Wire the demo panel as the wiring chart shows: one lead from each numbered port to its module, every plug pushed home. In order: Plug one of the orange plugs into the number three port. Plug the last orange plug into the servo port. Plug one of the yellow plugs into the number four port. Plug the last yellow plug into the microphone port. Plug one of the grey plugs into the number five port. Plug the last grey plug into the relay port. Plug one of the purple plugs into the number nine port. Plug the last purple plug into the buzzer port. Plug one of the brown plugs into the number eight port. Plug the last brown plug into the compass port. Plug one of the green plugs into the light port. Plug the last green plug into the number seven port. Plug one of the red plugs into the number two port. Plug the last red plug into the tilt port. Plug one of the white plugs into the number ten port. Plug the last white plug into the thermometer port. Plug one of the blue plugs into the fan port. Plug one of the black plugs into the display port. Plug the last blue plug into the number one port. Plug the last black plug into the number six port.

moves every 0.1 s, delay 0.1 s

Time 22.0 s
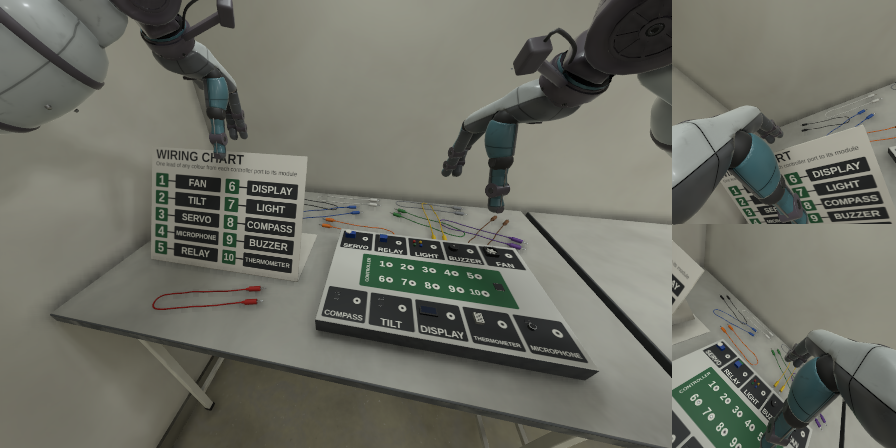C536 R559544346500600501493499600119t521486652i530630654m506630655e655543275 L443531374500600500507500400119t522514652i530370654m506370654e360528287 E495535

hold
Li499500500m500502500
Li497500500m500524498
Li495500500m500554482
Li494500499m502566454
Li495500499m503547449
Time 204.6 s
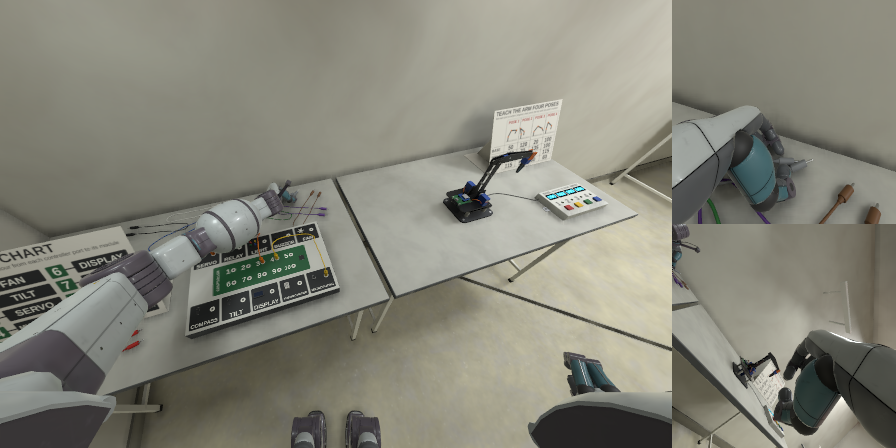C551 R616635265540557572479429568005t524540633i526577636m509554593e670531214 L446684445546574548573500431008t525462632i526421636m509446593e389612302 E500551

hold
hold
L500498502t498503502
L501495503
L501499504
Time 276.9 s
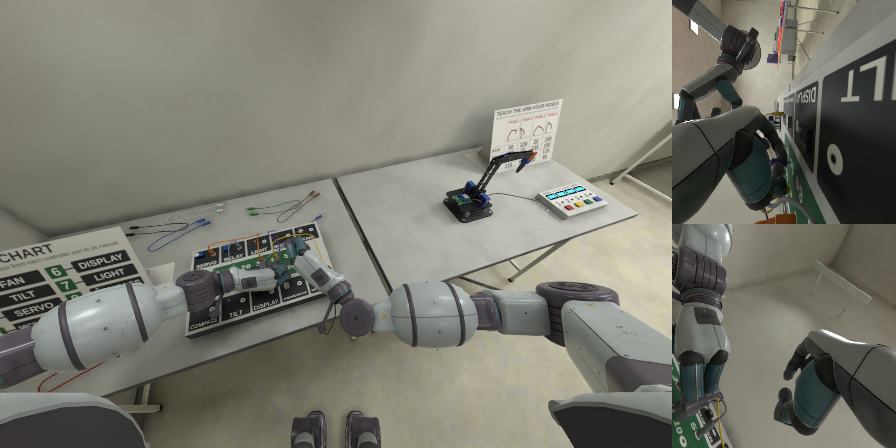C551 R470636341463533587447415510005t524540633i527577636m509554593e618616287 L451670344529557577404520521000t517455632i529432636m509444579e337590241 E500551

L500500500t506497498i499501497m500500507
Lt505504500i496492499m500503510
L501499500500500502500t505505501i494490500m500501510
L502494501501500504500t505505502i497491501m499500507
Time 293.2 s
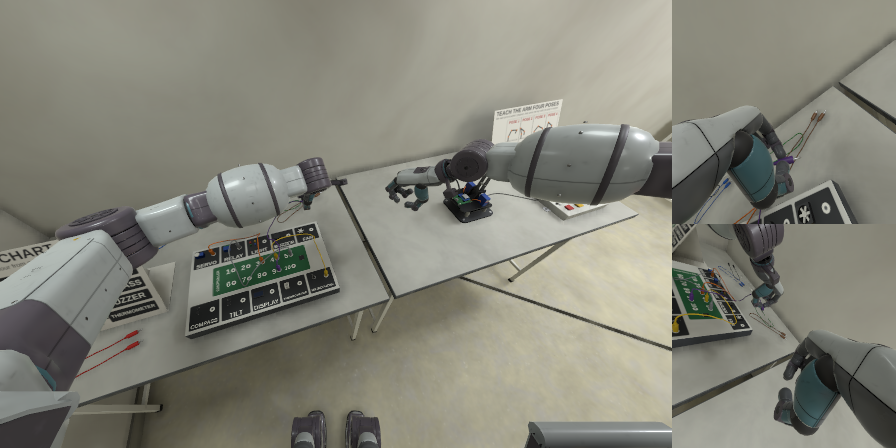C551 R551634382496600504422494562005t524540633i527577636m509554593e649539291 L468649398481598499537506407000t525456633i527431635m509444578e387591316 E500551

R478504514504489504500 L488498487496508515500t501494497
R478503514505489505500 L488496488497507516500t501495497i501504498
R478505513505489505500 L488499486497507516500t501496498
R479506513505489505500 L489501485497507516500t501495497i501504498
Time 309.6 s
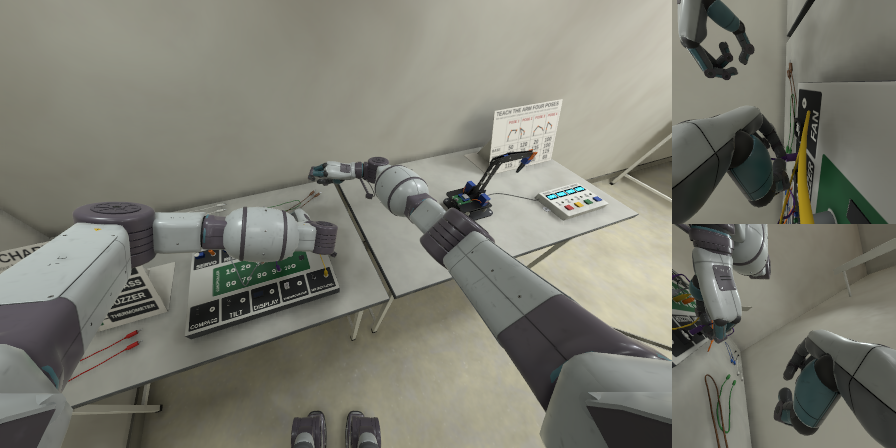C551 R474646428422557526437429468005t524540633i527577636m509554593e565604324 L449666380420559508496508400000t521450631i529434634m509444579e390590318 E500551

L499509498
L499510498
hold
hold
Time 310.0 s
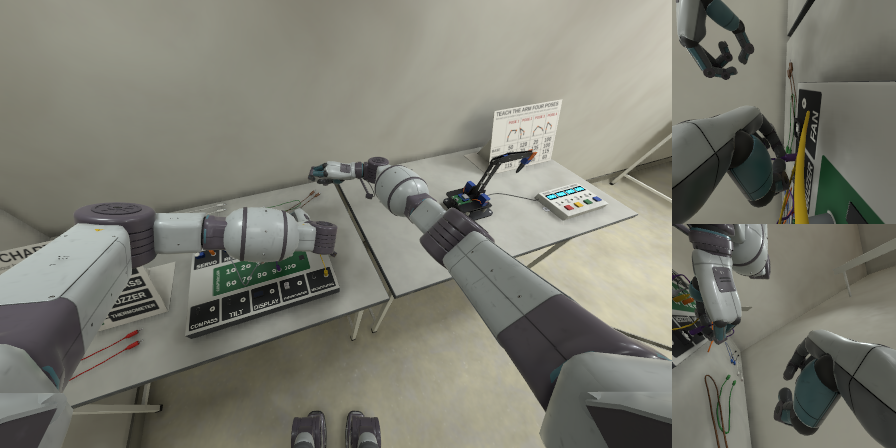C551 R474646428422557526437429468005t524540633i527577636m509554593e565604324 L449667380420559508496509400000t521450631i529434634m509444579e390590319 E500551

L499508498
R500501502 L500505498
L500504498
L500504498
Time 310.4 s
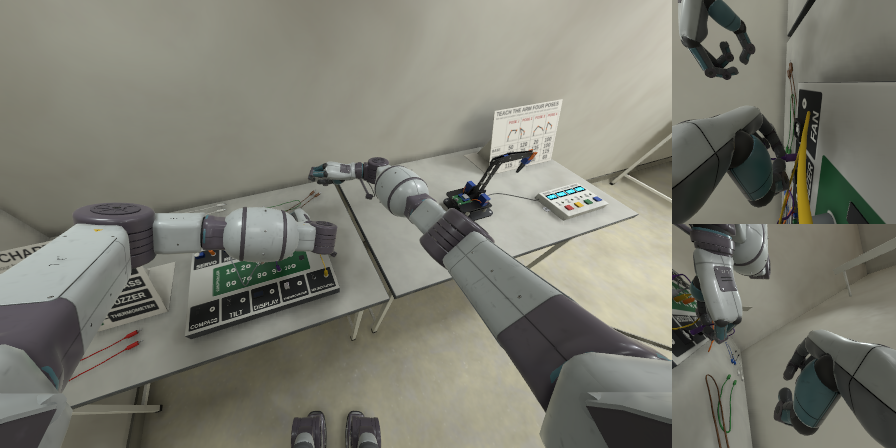C551 R474646428422557526437429468005t524540633i527577636m509554593e565604324 L449666380420560508496508400000t521450631i529434634m509444579e390590318 E500551

hold
L500504498
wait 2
Lt505488494i502513493m500500501
Lt504496498i500504497m500501506
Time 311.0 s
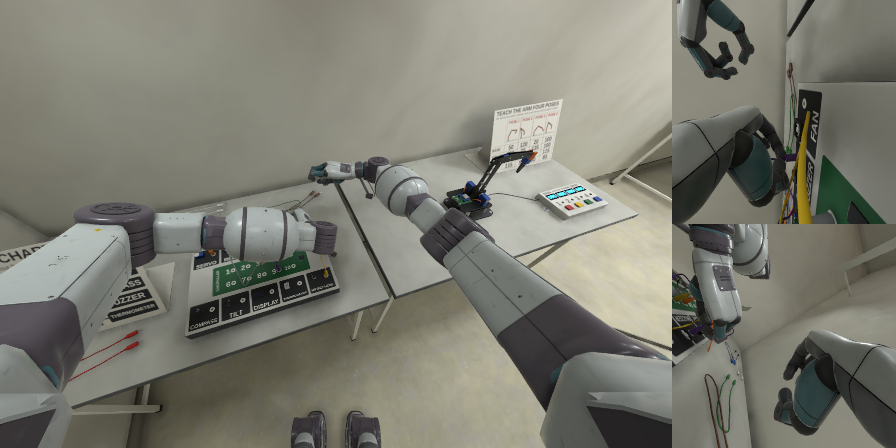C551 R474646428422557526437429468005t524540633i527577636m509554593e565604324 L449666380420559508496508400000t521450631i529434634m509444579e390590318 E500551

Lt503507501i499493500m500502510
Lt503510502i499490501m500500507
Lt502510502i498490502m499498505
Lt501506502i499493502m499500506
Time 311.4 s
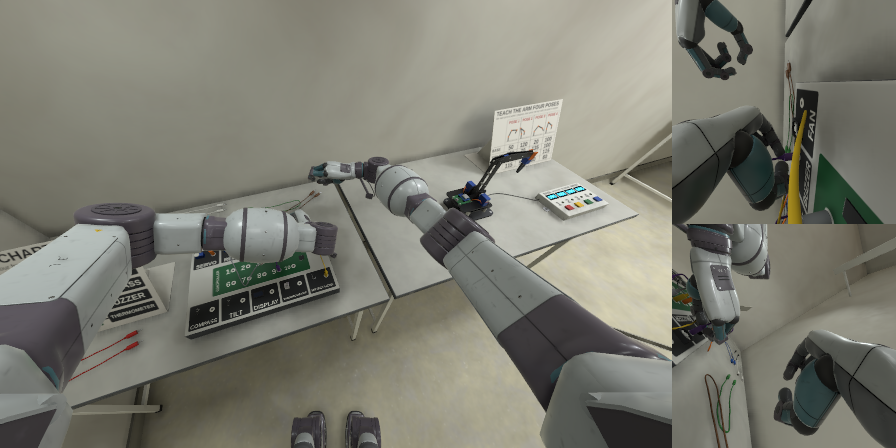C551 R474646428422557526437429468005t524540633i527577636m509554593e565604324 L449667379420559508495507400002t524458632i527426634m509445588e390590318 E500551

L500500501t500501501i499498501m500501506
Li500501500
R509500494499500498500 L503498499m500500502
R525496485497501494500 L509493499e506496505
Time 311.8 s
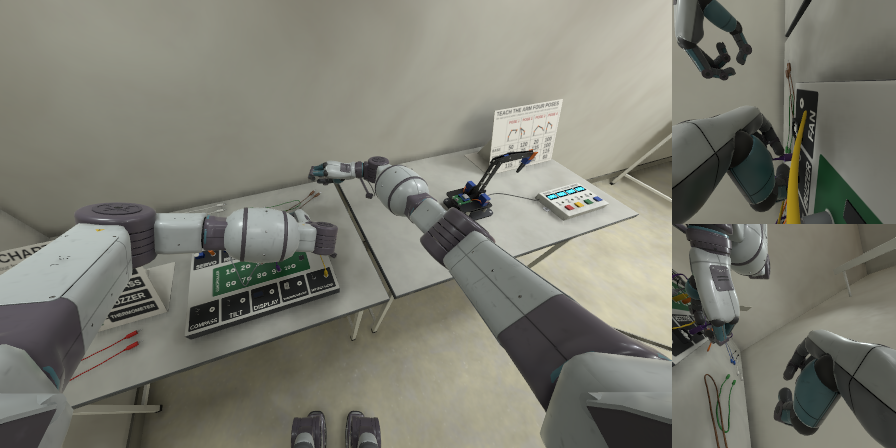C551 R475646428422557526437429468005t524540633i527577636m509554593e565604324 L449667379419559508495507400006t524461634i526422636m509446594e390590318 E500551

R539493476496502491500 L515485498e508493507
R545491473495503489500 L518475498m500500499e508491508
R543493472494503489500 L515468497500500499500e501488506
R538493475493503489500 L507461498499501496500e491483504
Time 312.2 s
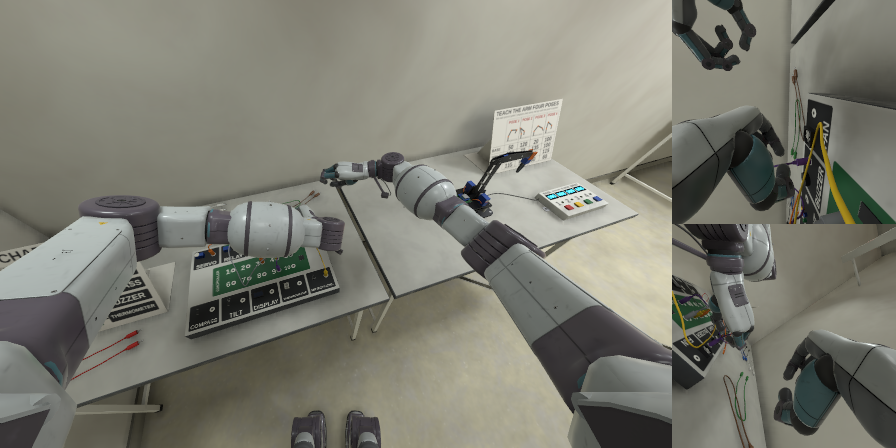C551 R490644419432569526426437475005t524540633i527577636m509554593e588606316 L454659379419559508495507400005t524460634i526423635m508446594e392588321 E500551

R534493478493503489500 L502460499499503492500e481480499
R532493480493504489500 L501467498498505488500
R532494480494504489500 L502475496497506485500
R531495480494505490500 L505480494496506484500
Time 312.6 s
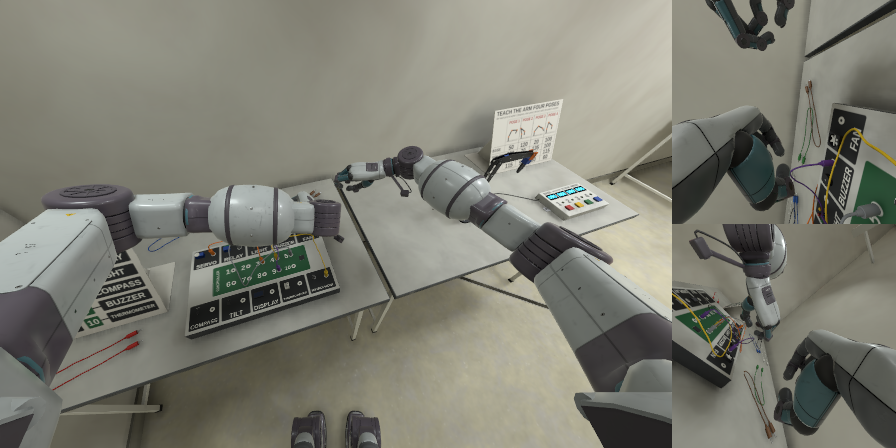C551 R505641409446581523416448485005t524540633i527577636m509554593e610599309 L457645378428569512490507401005t524460634i526423635m508446593e386581320 E500551

R530494481493505490500e534475488 L507483492496506483500
R529494482493505490500e532473490 L507486492496506483500
R529494483494506491500e529474489 L507488491496506483500
R528497482493506491500e527477488 L508491490495506483500
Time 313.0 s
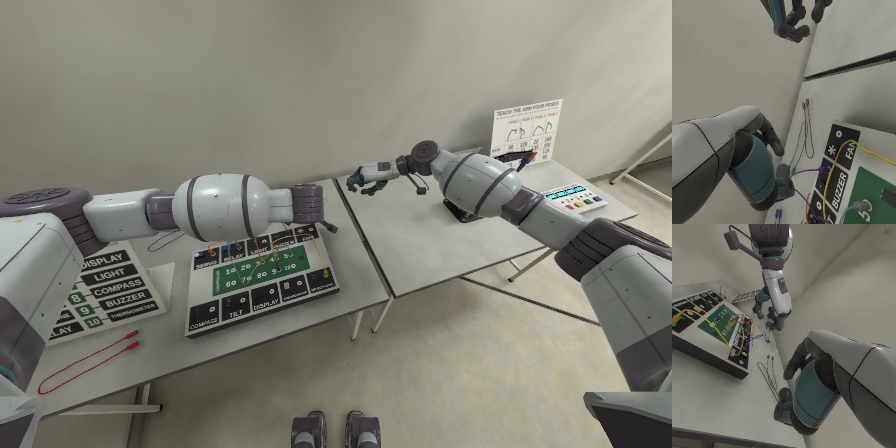C551 R518639402460589519409460496005t524540633i527577636m509554593e624590304 L460638375447584513483504402005t524460634i526423635m508446593e375577314 E500551

R528494484494507492500e525476488 L510490490495506483500
R528494483494507492500 L510492489495506483500
R528495483494507492500 L510492489495506483500
R527495483494507493500 L511492488494506483500
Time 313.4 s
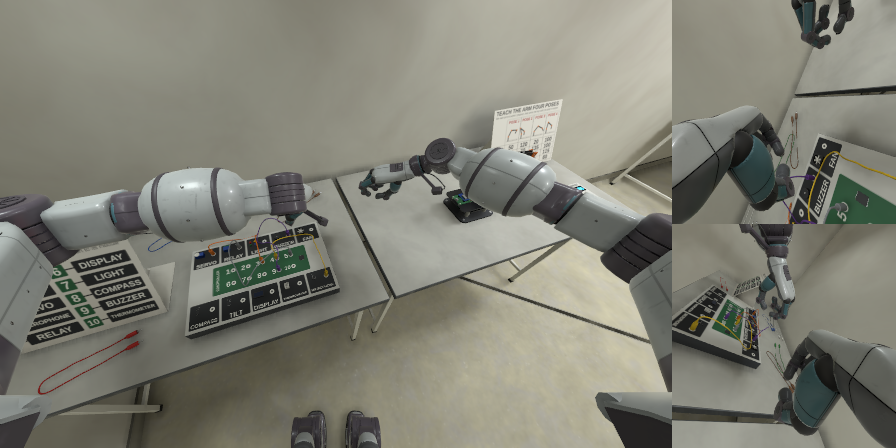C551 R530638395472595515405471508005t524540633i527577636m509554593e635580298 L465634371469594511475503403005t524460634i526423635m508446593e366575307 E500551

R527495483494508493500 L512492487493506483500e482494484
R528495483494508493500 L514492486493505483500e484494485
R529495483495508494500 L517490484494505485500
R530495482495509494500 L521488480495503489500
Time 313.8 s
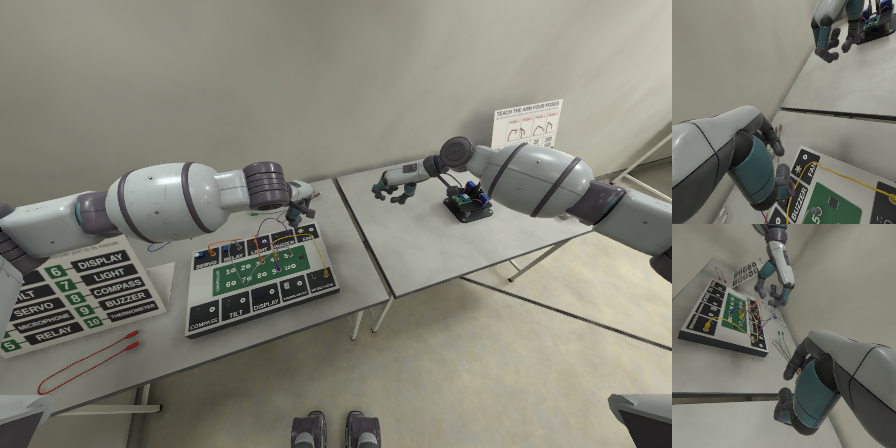C551 R542636387483598510404482521005t524540633i527577636m509554593e644572291 L472631365491600504468501405005t524460634i526423635m508446593e358573300 E500551

R531495481495509494500e519480479 L519490481497502493500
R531494481496509495500e519480478 L511495490
R532494481496510496500
R532496480496510496500
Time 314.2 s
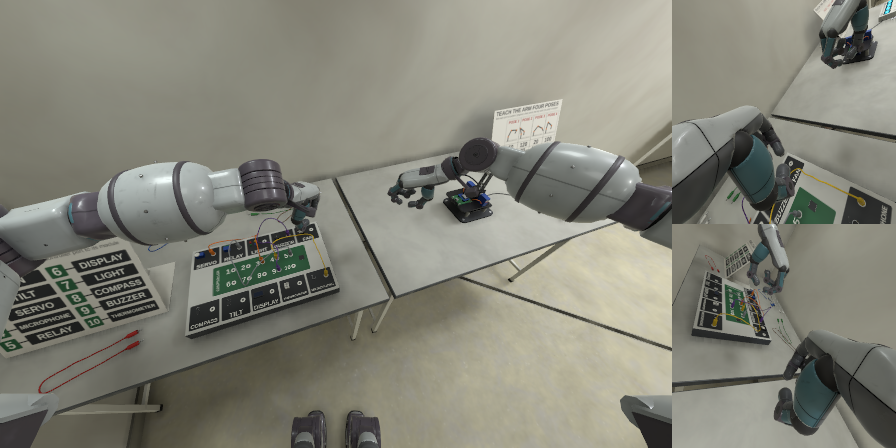C551 R555634379492599506407490535005t524540633i527577636m509554593e652564283 L478627359499600501465500406005t524460634i526423635m508446593e357573299 E500551

R534492480496510496500
R537492477496510496500
R541493475497510497500
R544492473498510498500
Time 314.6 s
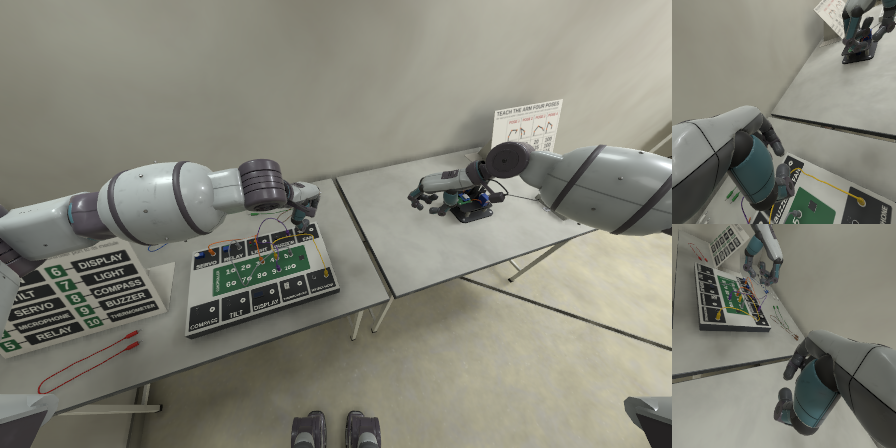C551 R570631370498600502413497549005t524540633i527577636m509554593e659558270 L478627359500600500465500406005t524460634i526423635m508446593e358573299 E500551

R544492473498508498500
R540492475498505499500
R530495481499503499500 L500500500
R515498491
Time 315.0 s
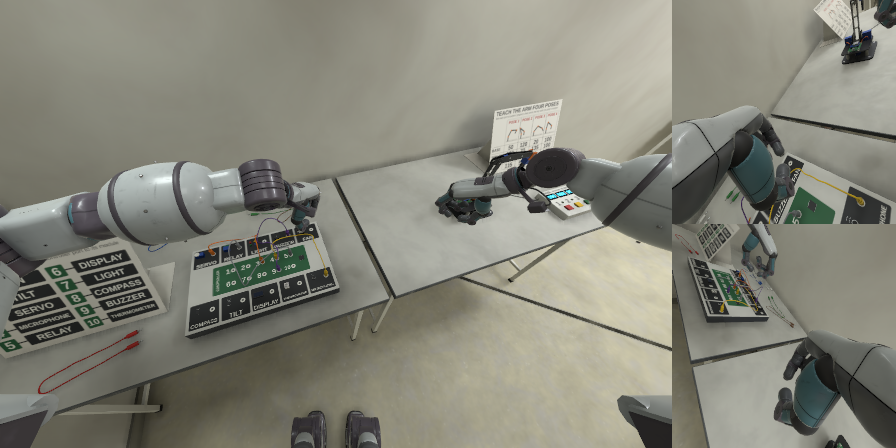C551 R587628360500600500418499558005t524540633i527577636m509554593e666552253 L478627359500600500465500406005t524460634i526423635m508446593e357573299 E500551

R504500498
hold
hold
L497503519499495497500t500503500i500498500
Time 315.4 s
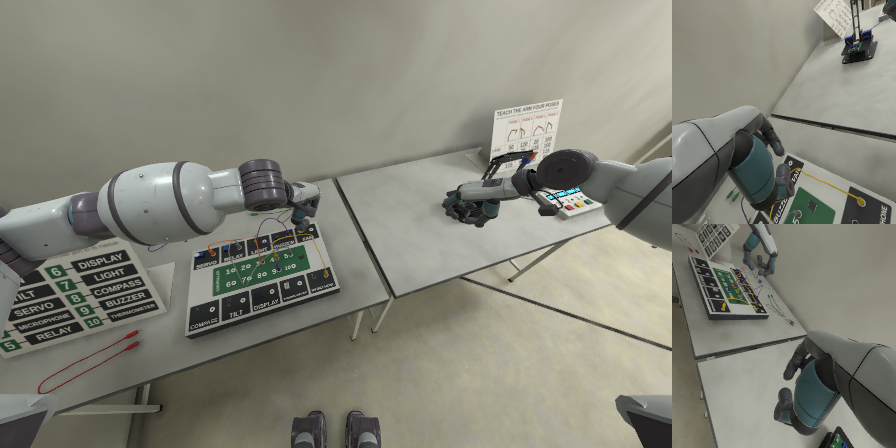C551 R589627358500600500419500558005t524540633i527577636m509554593e667550249 L478627359499600500465500406005t524460634i526423635m508446593e358573299 E500551

L494507538498490494500
L492509549498487492500e507506505
L491510549498485491500e507506505
L491509546499484491500e507508504
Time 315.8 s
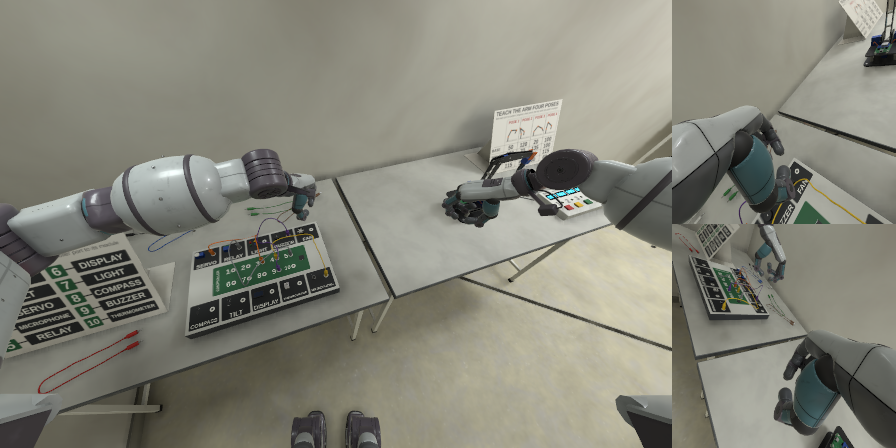C551 R589627358500600500419500558005t524540633i527577636m509554593e667550249 L476630374508600498478500402009t524463634i526421635m508446593e359575301 E500551

L492508541500483491500e508511503
L493508538501483491500e509513503
L493507537501483490500e509513502
L494510535502483490500e509515502
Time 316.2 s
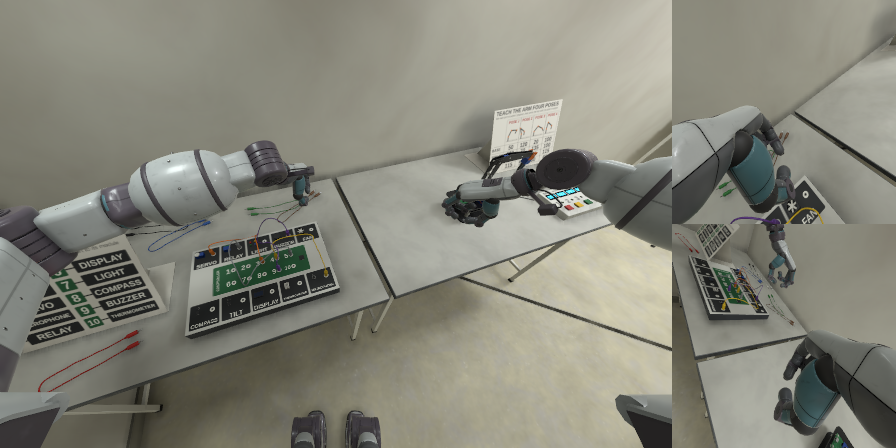C551 R589627359500600500419500558005t524540633i527577636m509554593e667550249 L474633391521598500501499400009t524463634i526421635m508446593e363579303 E500551

L494509535503483491500e510515503
L494510534503483491500e511516503
L494509534503483491500e512516503
L495510533504483491500e513517503
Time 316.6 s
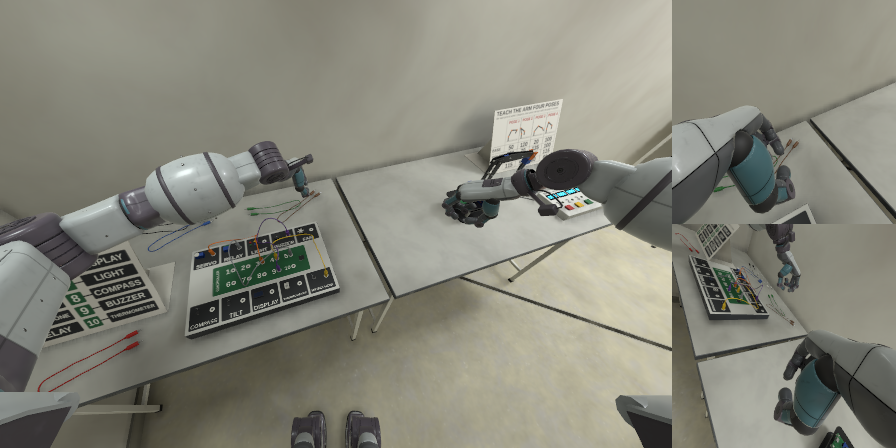C551 R589627358500600500419500558005t524540633i527577636m509554593e667550249 L472636405533594508524500403009t524463634i526421635m508446593e367584304 E500551

L494513532504483491500
L495515532505483491500
L495517532506483492500
L496522530506483492500
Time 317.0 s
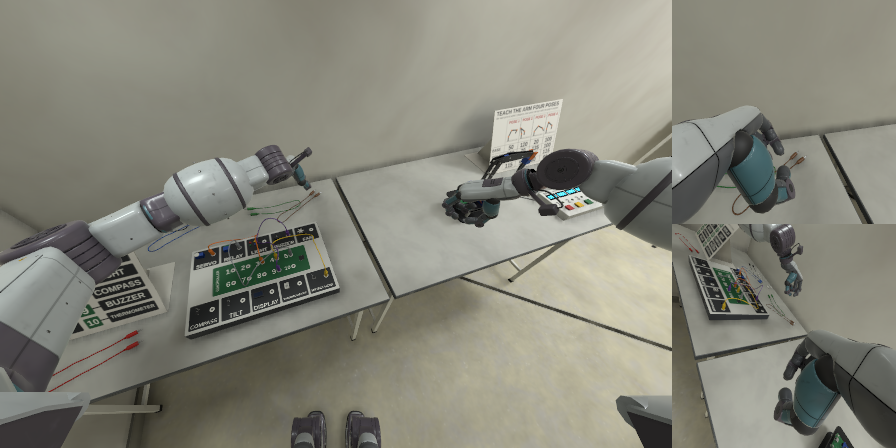C551 R589627358500600500419500558005t524540633i527577636m509554593e667550249 L470641419542588521546499411009t524463634i526421635m508446593e373591305 E500551

L495527528506483493500e522524500
L496535522507483493500e523527498
L498542516508483493500e525532494
L499551508507484494500e526538489
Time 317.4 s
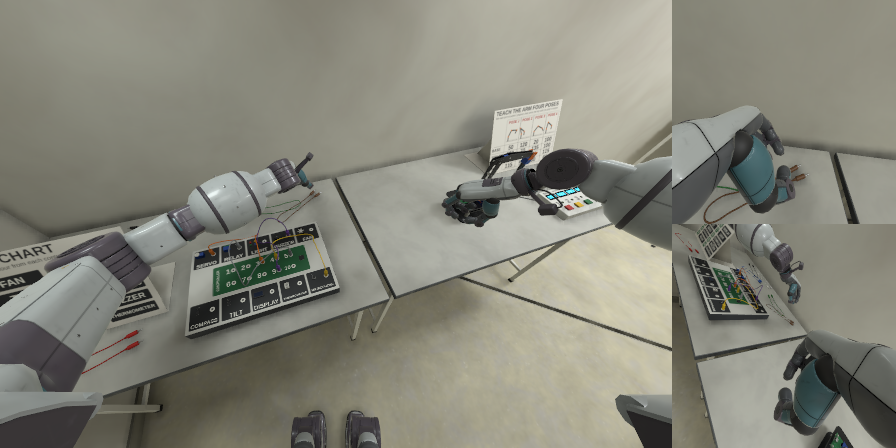C551 R589627359500600500419500558005t524540633i527577636m509554593e667550249 L469652431544581538565500424009t524463634i526421635m508446593e381601306 E500551

L500551504507485495500e527537488
L501547500506489497500e523530489
L501538499504494498500e517521492
L500523500502497499500
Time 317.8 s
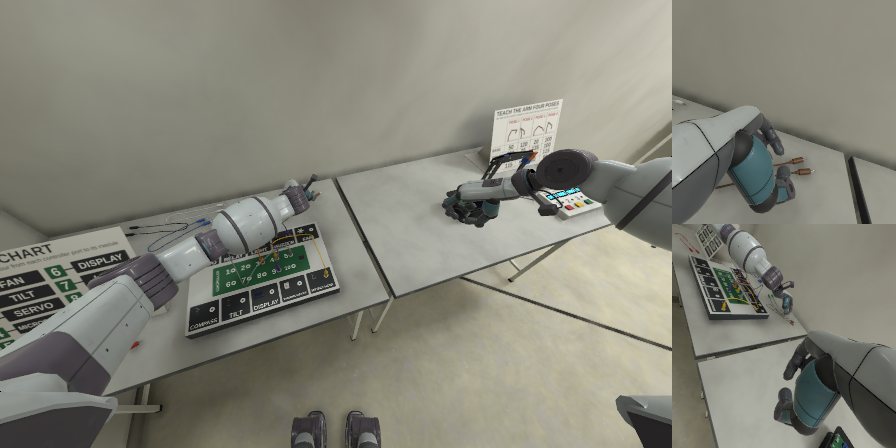C551 R589627358500600500419500558005t524540633i527577636m509554593e667550249 L469671433542575551577500436009t524463634i526421635m508446593e391614301 E500551

L499511500
L500504499
hold
hold
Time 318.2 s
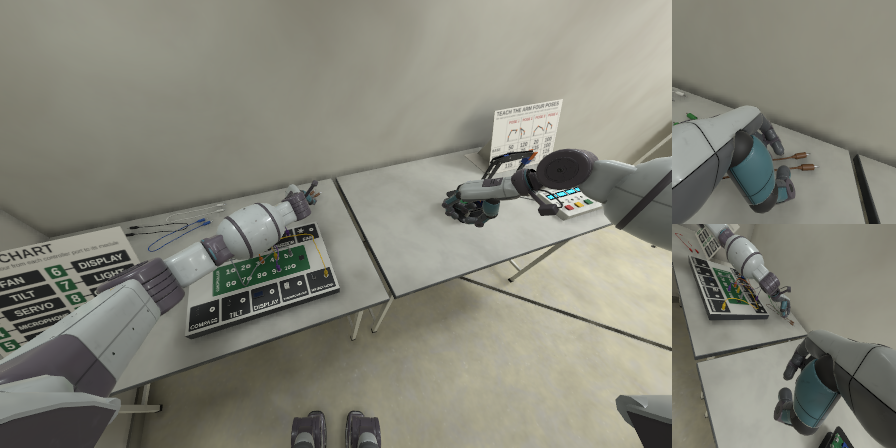C551 R589627358500600500419500558005t524540633i527577636m509554593e667550249 L469675433542574552578500438009t524463634i526421635m508446593e394617300 E500551

hold
hold
L503505508500501500500
L505510516500502500500
L506513516500502500500
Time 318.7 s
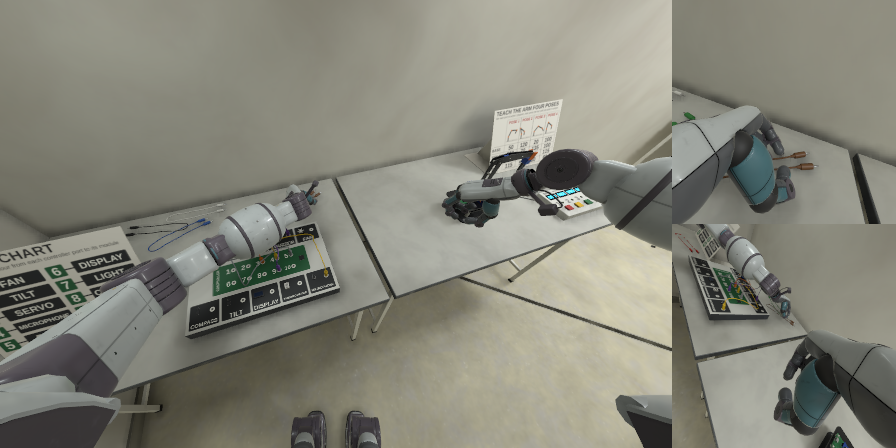C551 R589627358500600500419500558005t524540633i527577636m509554593e667550249 L470677435542574552578500437009t524463634i526421635m508446593e395618301 E500551

L503513511
L502512506500501500500
L501510503e506500503
L504507504
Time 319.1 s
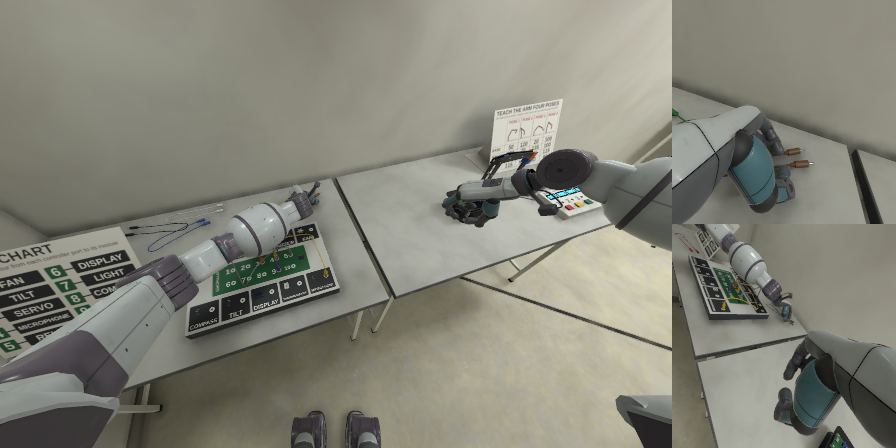C551 R589627358500600500419500558005t524540633i527577636m509554593e667550249 L471682439543575551576500435009t524463634i526421635m508446593e400619303 E500551

L507503507
L510502508
L509501509
L509501509
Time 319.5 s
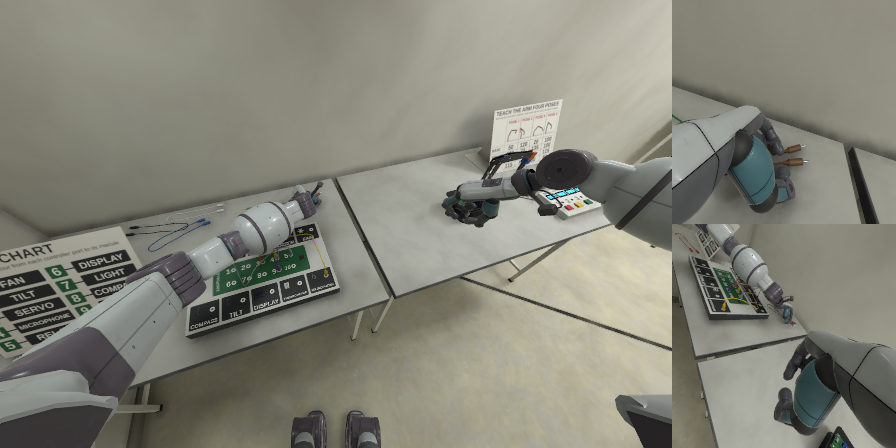C551 R589627358500600500419500558005t524540633i527577636m509554593e667550249 L474684442543574551576500435009t524463634i526421635m508446593e404618305 E500551

L508501508
L505503505
L503505503
L501506501i499499500
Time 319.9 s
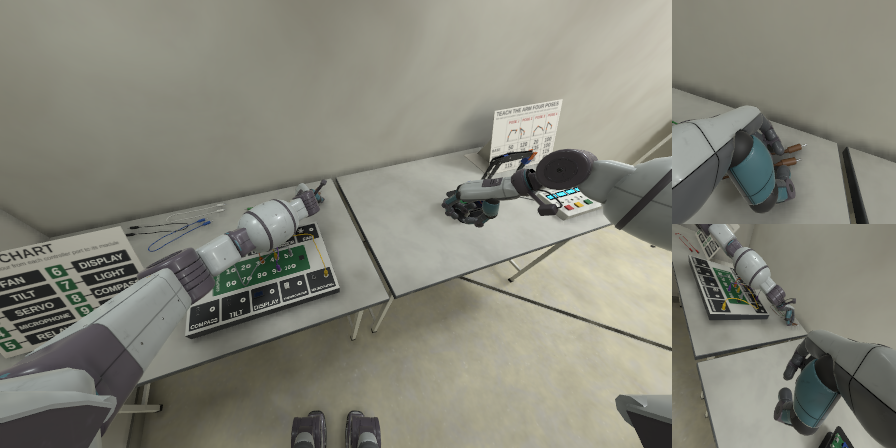C551 R589627359500600500419500558005t524540633i527577636m509554593e667550249 L477684445543574551576500435009t524463634i526421635m508446593e409618308 E500551

hold
Lt499500500i499499501
hold
hold
L500501500500497500500
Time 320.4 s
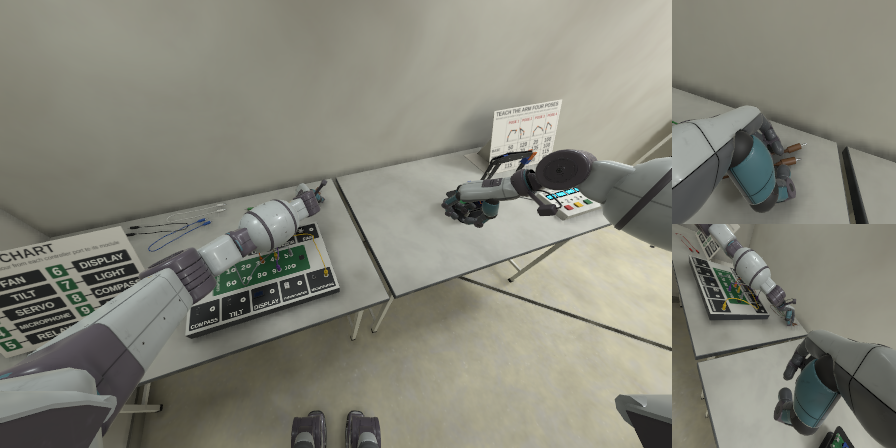C551 R589628359500600500419500558005t524540633i527577636m509554593e667550250 L477684445543574551576500435009t525462633i526421634m508446593e410619308 E500551

L501498501500495500500i499499502
L503497503500492500500t499501500e511500505
L505497505500491500500
L505501505
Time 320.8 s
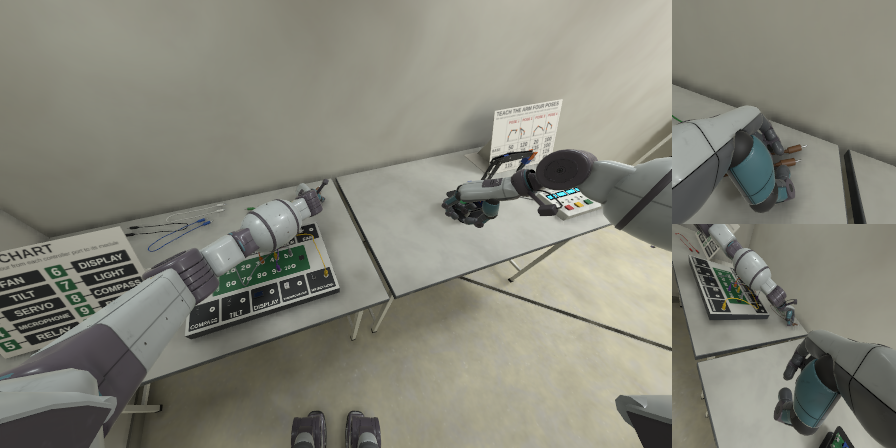C551 R589627358500600500419500558005t524540633i527577636m509554593e667550249 L477683445540574554580500440009t524463633i526421636m508446593e412619308 E500551

R500500500 L502505503
L499505501i500500499
L500504500t501500500
L500504500
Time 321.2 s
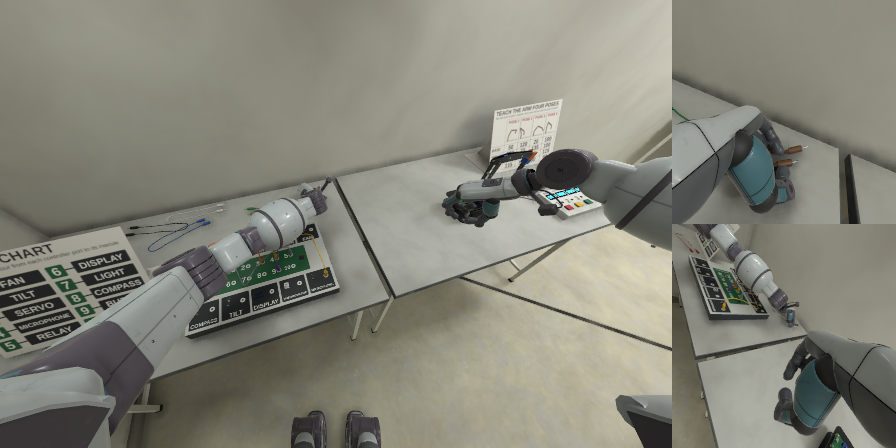C551 R589627359500600500419500558005t524540633i527577636m509554593e667550249 L478684446537574556583500444009t524463633i526421635m508446593e415619310 E500551

hold
Lt500499501
hold
hold
Lt499497500i500503501
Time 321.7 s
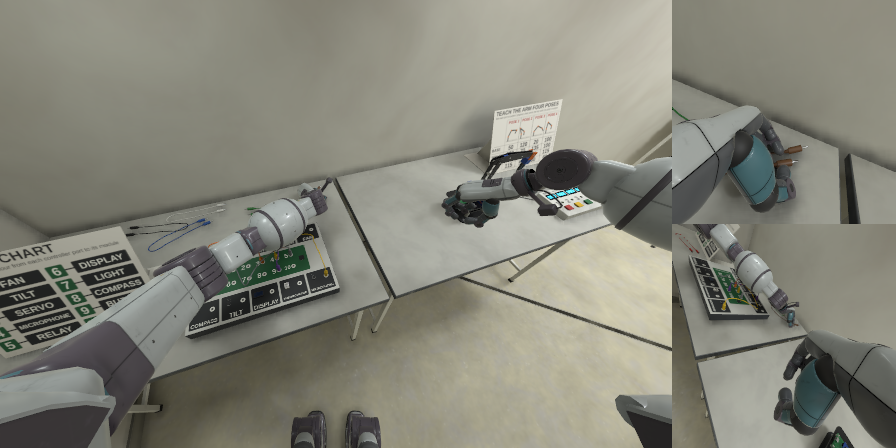C551 R589627358500600500419500558005t524540633i527577636m509554593e667550249 L478684447537574556583500444009t525463633i526421635m508446593e416619310 E500551

Lt499496500i500504501
Lt499496500i500504501
Lt499497500i500499500
Lt500497500i500499500
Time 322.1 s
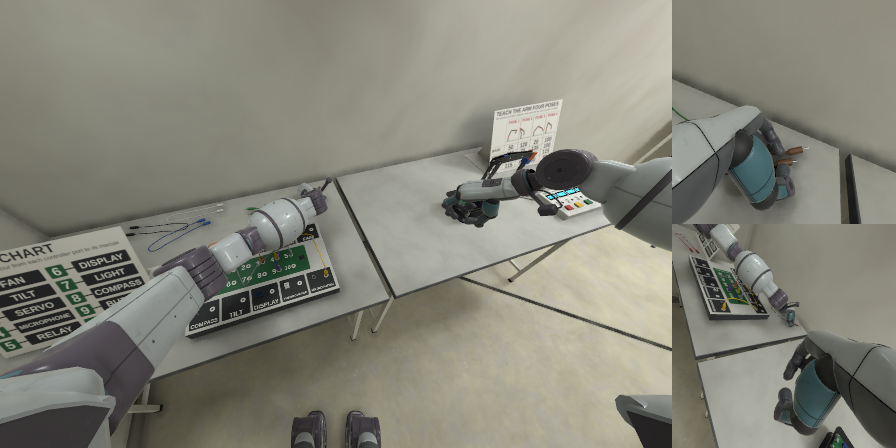C551 R589627358500600500419500558005t524540633i527577636m509554593e667550249 L478684447537574556583500444004t525459634i526424635m508446593e416619310 E500551

hold
Lt500497500
Lt499497500
Lt499497500
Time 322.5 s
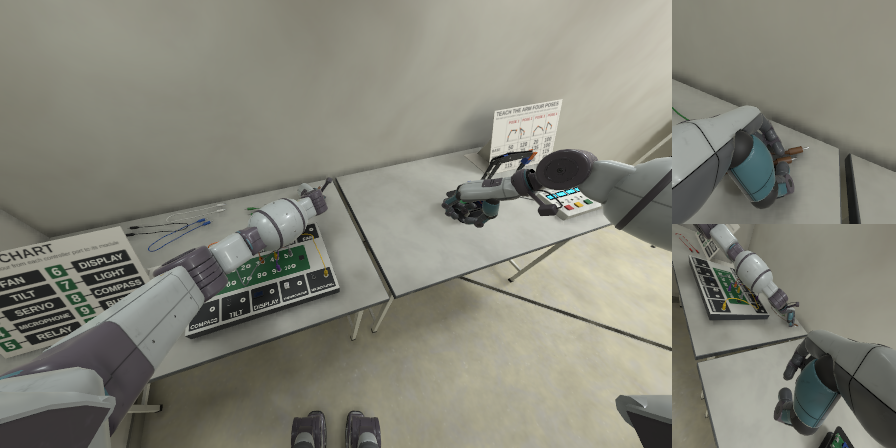C551 R589627358500600500419500558005t524540633i527577636m509554593e667550249 L478684446537574556583500444002t525456633i527423635m508446593e416619309 E500551

Lt499497500
Lt499497500
Lt499497500
Lt499501499i500501500
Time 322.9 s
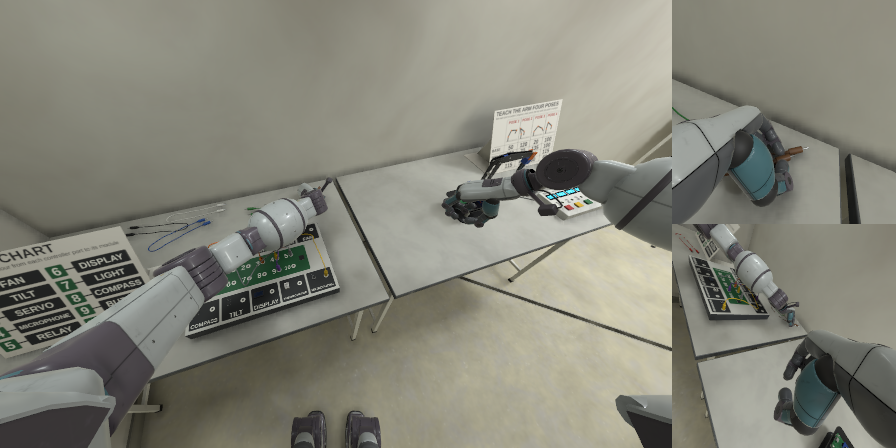C551 R589627358500600500419500558005t524540633i527577636m509554593e667550249 L478684446537574556583500444000t525453633i527423635m508446593e416619310 E500551

Lt500497497i501505498m500500497
Lt500493496i501509497m500501496
Lt501491496i501509497m500501496
L501500499i501508497m500500496
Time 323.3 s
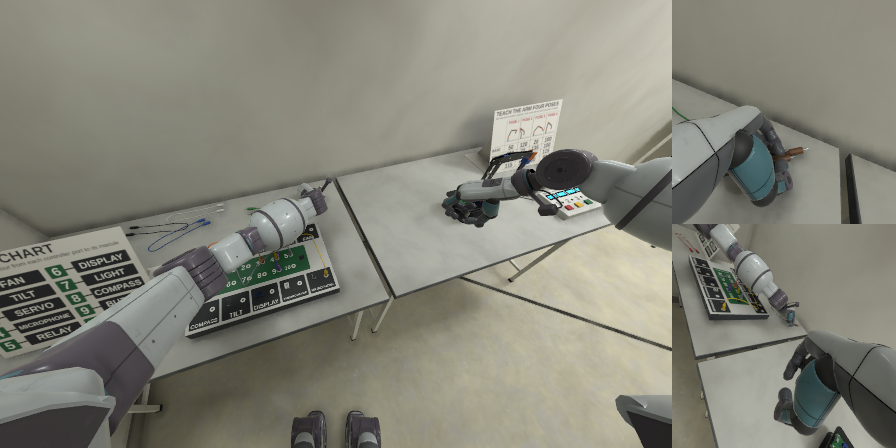C551 R589627358500600500419500558005t524540633i527577636m509554593e667550249 L478684446537574556583500444000t525452632i527425634m508446591e416619309 E500551

L501497499m500500496
L500491500i501509496m500500496
L500483501t501493497i501508497m500500496
L500478500t501496498i501505498m500500496
